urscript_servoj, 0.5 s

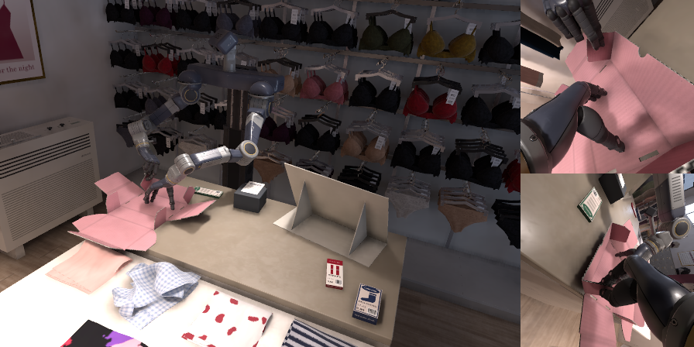R joints 48 53 -73 90 72 -65 -68, 539 -123 71, 42 -1 -91, 3 100 0, 0, tips 16 38 124, 25 48 125, 8 51 124, -10 43 56, -22 41 51. L joints 9 61 -55 42 79 -68 -76, 616 14 15, 16 0 -99, 1 100 0, 96, tips 15 13 123, 21 -104 125, 0 -110 125, -13 -106 122, -28 -103 103. Torso joints 610. Base. Camera 1716 940 820, -84 -36 -41, -42 90 7
servoj([0.8359, 0.9217, -1.2714, 1.5655, 1.2645, -1.1367, -1.1822]) # right
rq_move(255) # right
set_thumb([0.016, 0.038, 0.124]) # right
set_index([0.025, 0.048, 0.125]) # right
set_middle([0.008, 0.051, 0.124]) # right
set_ring([-0.010, 0.043, 0.056]) # right
set_little([-0.022, 0.041, 0.051]) # right
servoj([0.1559, 1.0685, -0.9674, 0.7330, 1.3782, -1.1835, -1.3326]) # left
rq_move(0) # left
set_thumb([0.015, 0.013, 0.123]) # left
set_index([0.021, -0.104, 0.125]) # left
set_middle([0.000, -0.110, 0.125]) # left
set_ring([-0.013, -0.106, 0.122]) # left
set_little([-0.028, -0.103, 0.103]) # left
set_torso([0.610])
set_base([0.000, 0.000, 0.0000])

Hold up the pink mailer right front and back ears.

servoj([0.6577, 1.0198, -1.1872, 1.2691, 1.3991, -1.1989, -1.2377]) # right
set_thumb([0.018, 0.066, 0.111]) # right
set_index([0.022, 0.040, 0.122]) # right
set_middle([0.004, 0.037, 0.115]) # right
set_ring([-0.011, 0.043, 0.056]) # right
servoj([0.1246, 1.0808, -0.9862, 0.6832, 1.3605, -1.1940, -1.3311]) # left
rq_move(19) # left
set_index([0.021, -0.098, 0.125]) # left
set_middle([0.006, -0.102, 0.126]) # left
set_ring([-0.013, -0.106, 0.121]) # left
set_little([-0.028, -0.104, 0.102]) # left
set_base([0.000, 0.000, 0.0003])
